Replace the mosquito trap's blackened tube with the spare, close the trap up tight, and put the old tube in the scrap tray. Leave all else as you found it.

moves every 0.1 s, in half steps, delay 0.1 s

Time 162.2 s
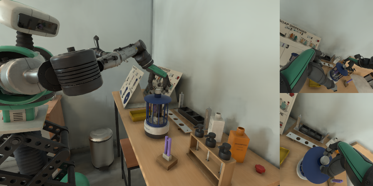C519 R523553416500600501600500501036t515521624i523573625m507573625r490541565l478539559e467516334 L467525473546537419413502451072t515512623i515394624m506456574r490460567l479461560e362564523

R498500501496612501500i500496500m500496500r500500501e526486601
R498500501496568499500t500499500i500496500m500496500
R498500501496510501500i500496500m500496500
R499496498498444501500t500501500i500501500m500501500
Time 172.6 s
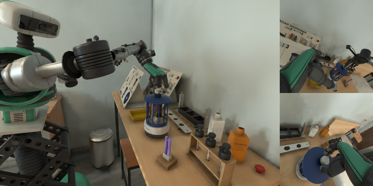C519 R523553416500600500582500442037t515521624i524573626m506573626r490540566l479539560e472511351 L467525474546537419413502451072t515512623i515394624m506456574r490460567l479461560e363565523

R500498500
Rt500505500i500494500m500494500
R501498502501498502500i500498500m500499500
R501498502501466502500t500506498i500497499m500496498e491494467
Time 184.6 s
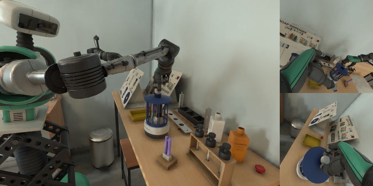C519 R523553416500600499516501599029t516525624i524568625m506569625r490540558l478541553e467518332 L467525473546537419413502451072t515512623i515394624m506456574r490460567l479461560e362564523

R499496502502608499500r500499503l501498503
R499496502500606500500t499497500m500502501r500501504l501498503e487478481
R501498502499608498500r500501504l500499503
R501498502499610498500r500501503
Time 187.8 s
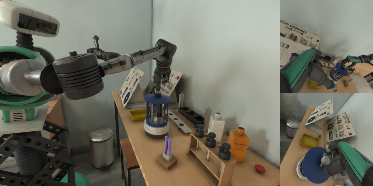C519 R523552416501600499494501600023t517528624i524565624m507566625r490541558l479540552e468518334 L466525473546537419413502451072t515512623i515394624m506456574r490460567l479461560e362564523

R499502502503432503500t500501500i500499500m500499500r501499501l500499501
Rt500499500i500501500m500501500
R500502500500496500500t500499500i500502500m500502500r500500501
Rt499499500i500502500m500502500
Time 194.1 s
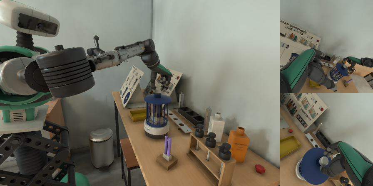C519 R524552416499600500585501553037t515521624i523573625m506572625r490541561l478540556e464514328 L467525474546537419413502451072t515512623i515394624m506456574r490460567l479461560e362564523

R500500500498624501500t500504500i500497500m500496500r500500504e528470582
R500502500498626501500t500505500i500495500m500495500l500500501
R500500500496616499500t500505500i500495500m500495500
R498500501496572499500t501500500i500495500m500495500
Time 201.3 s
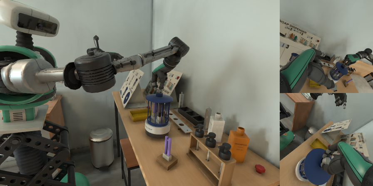C519 R524551416500600500456500590018t516530624i523559624m506567626r489543556l478542551e472519349 L467525474546537419413502451072t515512623i515394624m506456574r490460567l479461560e362564523

R499490498t497506498m500494498
R500486500t498505499i500502501m500495498
R501488502t498505499r500500501l501500501
Rt499507498
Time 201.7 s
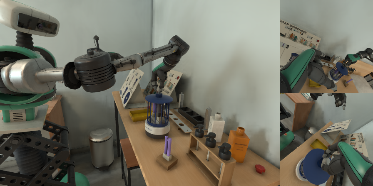C519 R524549416500600500455500590019t514529624i523561624m507567626r489543556l478542551e472518349 L467525473546537419413502451072t515512623i515394624m506456574r490460567l479461560e362564523

Rt500506498
Rt500506499i500499500m500494499
Rr500499500l500499500
Rt501508498i500498499m499493498
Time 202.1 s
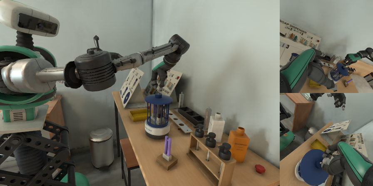C519 R524549416500600500455500589019t514530624i523561625m507567626r490543557l478542551e472518349 L467525474546537419413502451072t515512623i515394624m506456574r490460567l479461560e362564523

R498498501t501506499i500499500m499494498
R498486499t501504499i500501500m499495498r500500501l501500501
R490474494500502500500t500502499r500500502l501499502e495484487
R470472481501504496500i500502500m500496498r500499503l501499503
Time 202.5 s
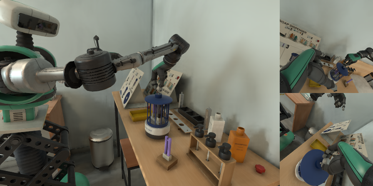C519 R524548416500600500455500589019t515530624i523560625m506567626r490542557l478541552e472518349 L467525474546537419413502451072t515512623i515394624m506456574r490460567l479461560e362564523

R448478466502506493500t499502500m500497499r500499503
R435488449504508493500t500505499m500497499l500500502
R434494437504510493500t500510498i500498500m500495499
R437500425504510491500t501512497i500496499m500494498r500501498l500501498
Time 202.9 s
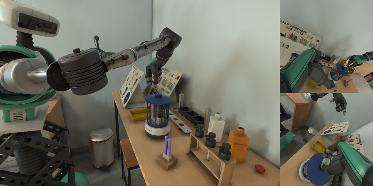C519 R515544410504600501459501591021t515528624i523562625m506566626r490541560l479540555e468517335 L467525474546537419413502451072t515512623i515394624m506456574r490460567l479461560e362564523

R442504422504510491500t500510498i500497500
R449516422504510491500t500506499i500499500r500501497
R457534431504512491500t499503499i500502501m500494498
R472560447504512491500t499502499r500499500
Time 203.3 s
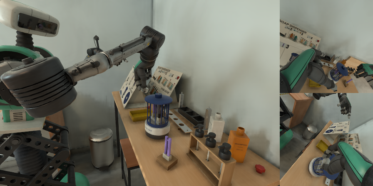C519 R503545395512599503466501594017t515531624i523559624m506567626r490542558l478541553e455521314 L467525474546537419413502451072t515512623i515394624m506456574r490460567l479461560e362564523

R487580466504512491500i500502500m500495498r500499502l501499501
R500592484504510491500t500502499i500502500m500496499l501499502
R507594494504510491500m500497499r500500503l501499503
R510594497504510491500t500502500
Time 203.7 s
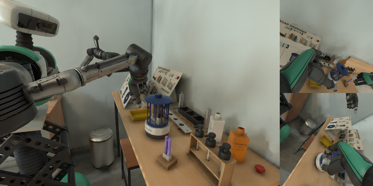C519 R500562387520598505474500597020t515528624i523561625m506566626r490541560l479540554e442524303 L467525474546537419413502451072t515512623i515394624m506456574r490460567l479461560e362564523

R510592497503508489500t500507499i500499500m500496499
R510594497503508489500t500510498i500497500m500495499r500500499l500501499
R508594498504508491500r500500497l500500498
R508592498504508491500t500506499i500499500l500500498
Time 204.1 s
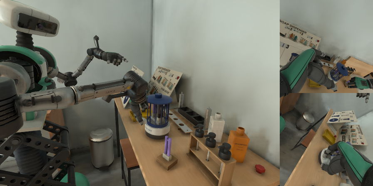C519 R502582387527596506481499598018t515530624i523560625m507567626r490541561l479540555e440526302 L467525474546537419413502451072t515512623i515394624m506456574r490460567l479461560e362564523

R508590498502508491500t500503499i500501500l500500499
R504580499t499502499i500502500m500495498r500500501
R502568499501504498500t499502499l500500501
R500550500501502498500m500497498r500500502l501500502
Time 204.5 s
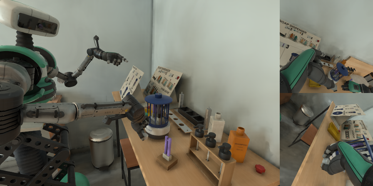C519 R504599387531595506485499599019t515529624i523561625m507566626r490541559l478540554e441528303 L467525474546537419413502451072t515512623i515394624m506456574r490460567l479461560e362564523

R499536498t500502500i500501500r500500502
R500516500r500499502l501500502
Rt500504499
R500498500t500506499
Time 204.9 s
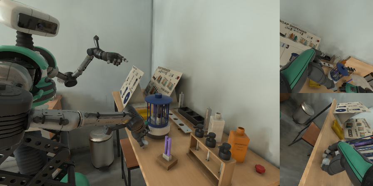C519 R504606387532595506486499599021t515528625i523562625m507566625r490541562l479540556e442529303 L467525474546537419413502451072t515512623i515394624m506456574r490460567l479461560e362564523

Rt500505499
R500500500t500507499i500499500m499496500r500501499l500500499
R500504500t500506499m499495499r500501498l500500498
R500508500t500504499
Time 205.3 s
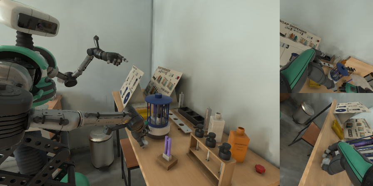C519 R504606387532595506486498599019t516530624i523561625m506567626r490541562l479540556e442529303 L467525474546537419413502451072t515512623i515394624m506456574r490460567l479461560e362564523

R500510500t500503499m500495498
R498510501t500502499i500501500
R498510501m500497499r500500501l500500501
R499510498t499502499r500500502
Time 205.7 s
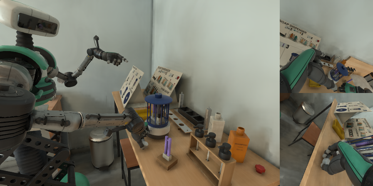C519 R504608387532595506486498599020t516529624i523561625m506566626r490541560l479540555e443529304 L467525474546537419413502451072t515512623i515394624m506456574r490460567l479461560e362564523

R500500500l500500502
R499498498t500504499m500497499
hold
Rr500500499l500500499
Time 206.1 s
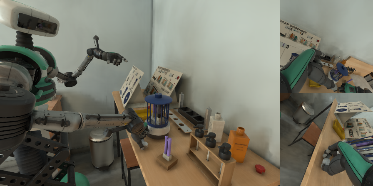C519 R503608387532595506486498599020t515529624i523562625m506566626r490541562l478540557e443529304 L467525474546537419413502451072t515512623i515394624m506456574r490460567l479461560e362564523

R500500500i500499500
hold
hold
Rt500502500i500501500m500499500
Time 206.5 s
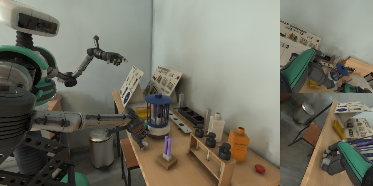C519 R504608387532595506486498599020t516529624i523561625m506566626r490541561l478540556e443529304 L467525474546537419413502451072t515512623i515394624m506456574r490460567l479461560e362564523

Rt500499500m500501500
Ri500502500m500501500
R502498499t500498500i500503500m500502500
R502490499t500497500i500504500m500502500
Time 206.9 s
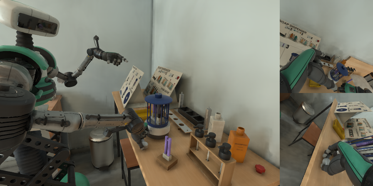C519 R504608387532595506486498599022t516528624i523562625m506567626r490541561l478540556e443529304 L467525474546537419413502451072t515512623i515394624m506456574r490460567l479461560e362564523

R500476500t500495500i500506501m500504500r500500501l500500501
R498462501t500491500i500511501m500508500r500500502l500500502
R498454501i500510500
R500454500m500504499r500500502l500500502
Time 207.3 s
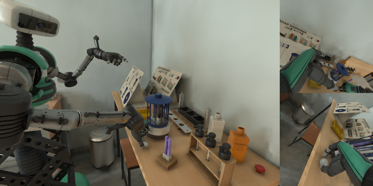C519 R504604387532595506486499599033t516523624i523569625m506572626r490541562l478540557e442528303 L467525474546537419413502451072t515512623i515394624m506456574r490460567l479461560e362564523

R500458500r500500502
R500472500
Rr500499502l501499501
R500498500l501499501
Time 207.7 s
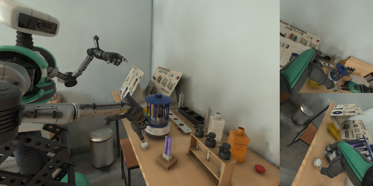C519 R504595387532594506486499599043t516518624i523576625m506576625r490541565l478540558e440527302 L467525474546537419413502451072t515512623i515394624m506456574r490460567l479461560e362564523

hold
R500498500t499498500i500502500m500502500
R500488500501504502500t499494500i500506500m500506500
R500474500501510504500
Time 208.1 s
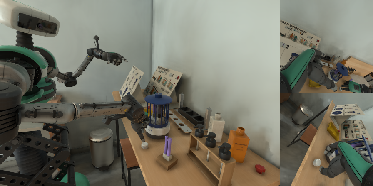C519 R504595387532595506486499599045t515517624i523577625m506577625r490540566l479539559e440527302 L467525474546537419413502451072t515512623i515394624m506456574r490460567l479461560e362564523

R501450502502522508500
R502424501503534512500
R502400501504544515500
R502388501505548517500
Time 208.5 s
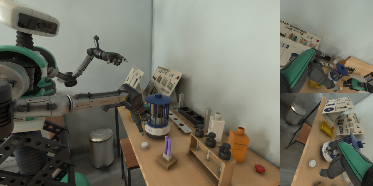C519 R504583387527596502504496600055t515512624i523582625m506582625r490540566l479539559e438526300 L467525474546537419413502451072t515512623i515394624m506456574r490460567l479461560e362564523

R502384501505550519500
R502384501505550519500
R503384503505550519500
R503384503505552519500
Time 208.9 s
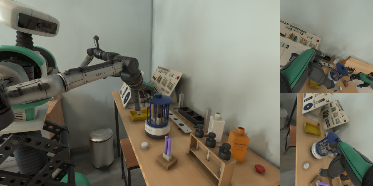C519 R504557387512599499543496590055t515512624i523582625m506582625r490540566l479539559e438523301 L467525474546537419413502451072t515512623i515394624m506456574r490460567l479461560e362564523

R502384501507550519500
R502384499511548518500
R501384498519546516500
R501386498524544514500
